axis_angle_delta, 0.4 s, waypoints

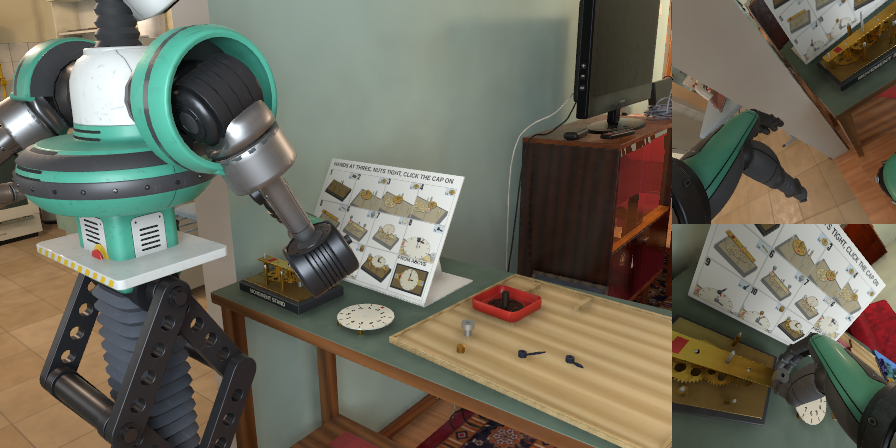R 403 26 921, 1 0 -100, 97 -24 1, 15, tips 16 32 124, 24 61 125, 6 64 126, -10 42 56, -22 41 51. L 229 382 941, 0 0 -100, -100 0 0, 96, tips 15 12 123, 21 -106 124, 4 -106 125, -13 -107 122, -28 -104 102. Base. Camera -470 -890 1390, 69 66 -29, 68 -73 -5

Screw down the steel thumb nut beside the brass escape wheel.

right position: -0.1 -0.2 -0.1; rotation: -0.04 0.00 1.00 5.8; gripper: 1.4; thumb: 0.0 -0.1 0.0; index: 0.0 0.1 0.0; middle: 0.0 0.1 0.0; ring: 0.0 -0.1 0.0; little: 0.0 0.0 0.0
left position: 0.0 -0.1 0.0; rotation: -0.99 -0.13 -0.11 0.3
base: 0.0 0.0 0.0
